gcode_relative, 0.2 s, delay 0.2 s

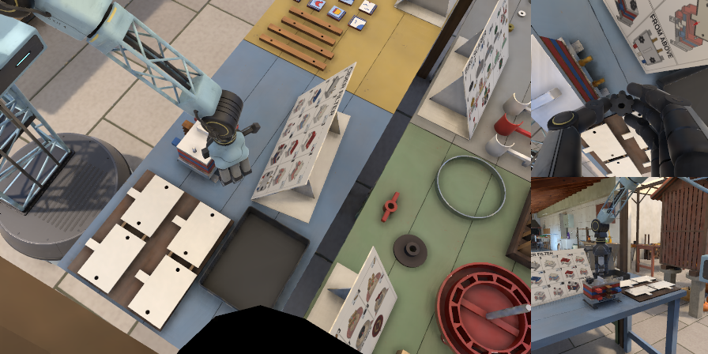R 803 172 129, 0 0 -100, 83 -56 0, 32, tips 0 -26 175, 30 20 177, 0 30 179, -30 20 177. Base. Camera 1105 -264 1222, -16 38 -91, 89 45 3

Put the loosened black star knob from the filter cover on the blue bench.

G91 G1 X9.2 Y-0.9 Z-28.3 A0.0 B0.0 C-20.8 S17.4
